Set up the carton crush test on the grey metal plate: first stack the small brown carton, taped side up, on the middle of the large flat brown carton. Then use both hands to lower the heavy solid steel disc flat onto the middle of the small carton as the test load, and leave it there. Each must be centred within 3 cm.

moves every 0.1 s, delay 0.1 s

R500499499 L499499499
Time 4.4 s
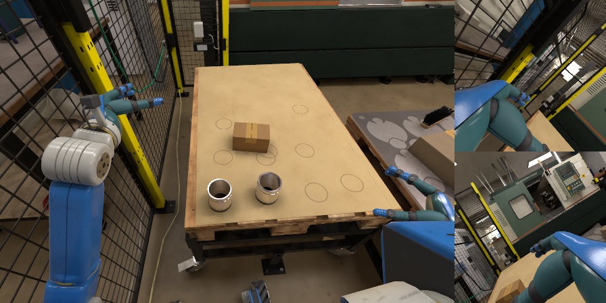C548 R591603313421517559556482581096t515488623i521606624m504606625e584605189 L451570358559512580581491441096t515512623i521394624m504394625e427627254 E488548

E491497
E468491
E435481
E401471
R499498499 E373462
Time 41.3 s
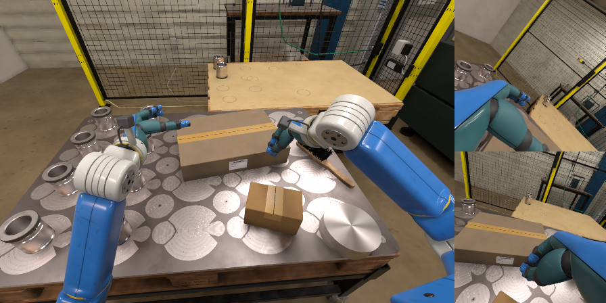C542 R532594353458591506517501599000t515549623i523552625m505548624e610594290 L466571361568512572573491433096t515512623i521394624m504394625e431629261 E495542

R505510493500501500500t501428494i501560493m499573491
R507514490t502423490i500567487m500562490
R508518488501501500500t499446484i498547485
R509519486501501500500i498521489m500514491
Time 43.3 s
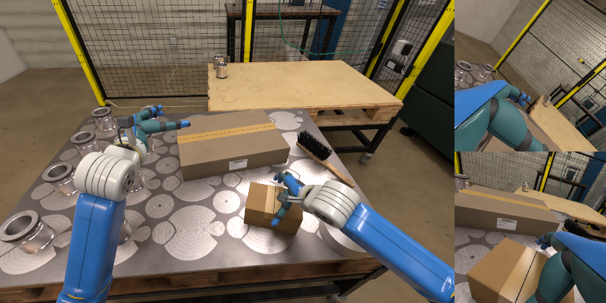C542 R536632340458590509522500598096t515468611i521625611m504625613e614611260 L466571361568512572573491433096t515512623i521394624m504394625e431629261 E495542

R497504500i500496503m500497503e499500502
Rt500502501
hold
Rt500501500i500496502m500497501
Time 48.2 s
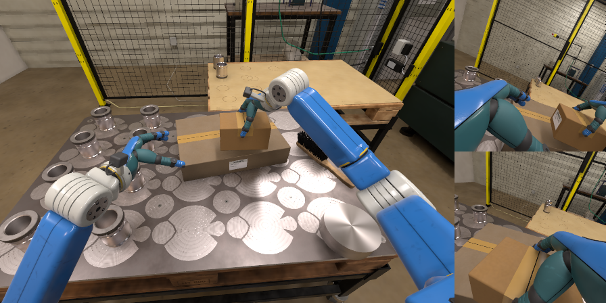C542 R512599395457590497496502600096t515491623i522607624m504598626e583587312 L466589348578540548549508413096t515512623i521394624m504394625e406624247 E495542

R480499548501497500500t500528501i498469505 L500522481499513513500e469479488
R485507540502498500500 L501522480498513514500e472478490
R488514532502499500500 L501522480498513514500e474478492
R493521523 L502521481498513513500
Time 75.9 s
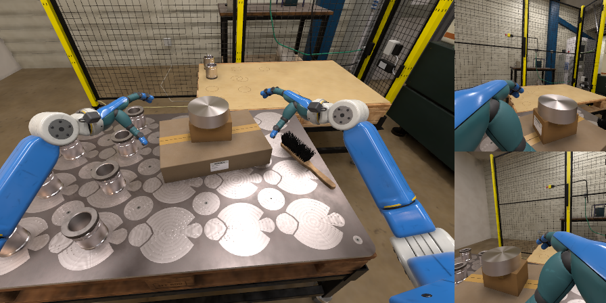C542 R531585384422561513492470595096t515467610i521626610m504626611e599605290 L445584376574562527509531405096t515533610i521374610m504373611e390599269 E495542

R504494489 L498495489
R501497496
hold
hold
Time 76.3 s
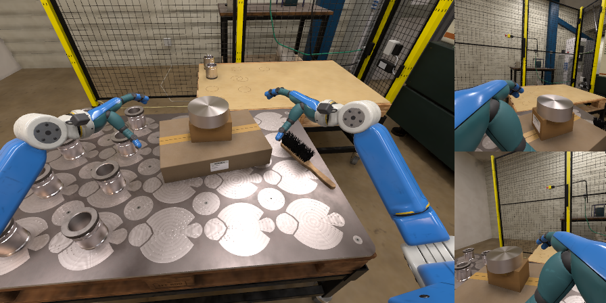C542 R533584380421561512492470595096t515467610i521626610m504626611e602606287 L444583372574561527509531405096t515533610i521374610m504373611e387598265 E495542

hold
hold
hold
hold
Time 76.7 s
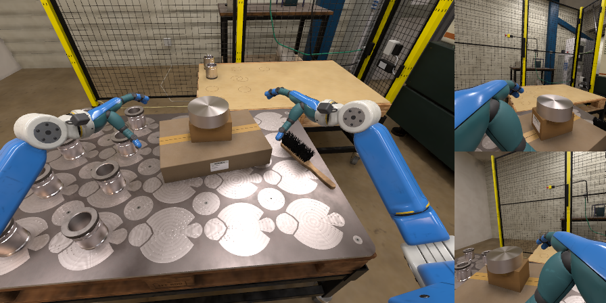C542 R533584380421561512491470595096t515467610i521626610m504626611e602606287 L444583372574561526508530405096t515533610i521374610m504373611e387598265 E495542

hold
hold
hold
hold
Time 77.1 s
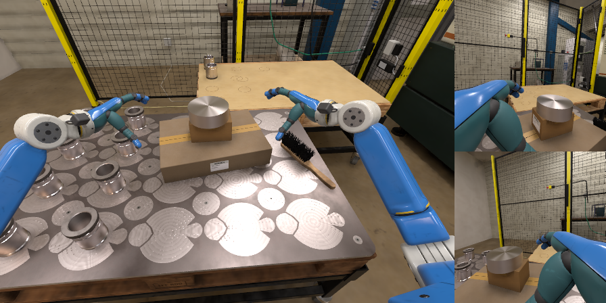C542 R533584380421561512491470595096t515467610i521626610m504626611e602606287 L444583372574561526508530405096t515533610i521374610m504373611e387598265 E495542

done
